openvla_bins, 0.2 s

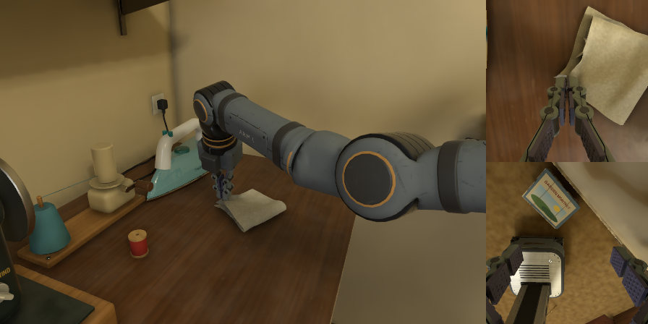R 587 108 836, -1 92 40, 93 -14 34, 106. L -43 64 751, 2 73 68, 89 30 -35, 1. Camera 406, 1 -92 -40

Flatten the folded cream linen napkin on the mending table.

128 128 128 128 128 128 255 125 128 131 128 128 128 0
